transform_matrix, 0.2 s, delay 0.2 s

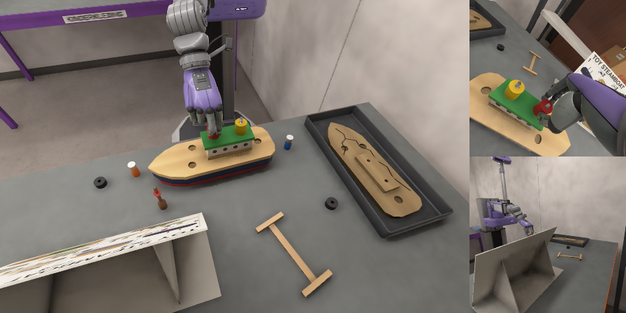R 678 -56 157, 4 0 -100, 99 14 4, 23, tips 15 28 122, 24 66 123, 5 65 122, -8 28 64, -17 31 56. Base. Camera 1102 -80 574, -61 11 -79, 17 99 1
matrix: -0.135 0.990 0.043 0.678 0.991 0.135 -0.004 -0.056 -0.010 0.042 -0.999 0.157; gripper: 0.023; thumb: 0.015 0.028 0.122; index: 0.024 0.066 0.123; middle: 0.005 0.065 0.122; ring: -0.008 0.028 0.064; little: -0.017 0.031 0.056
base: 0.000 0.000 0.000

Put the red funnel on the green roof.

matrix: -0.135 0.990 0.043 0.678 0.991 0.135 -0.004 -0.056 -0.010 0.042 -0.999 0.148; gripper: 0.008; thumb: 0.016 0.039 0.119; index: 0.023 0.061 0.122; middle: 0.005 0.059 0.120; ring: -0.009 0.029 0.063; little: -0.017 0.031 0.057
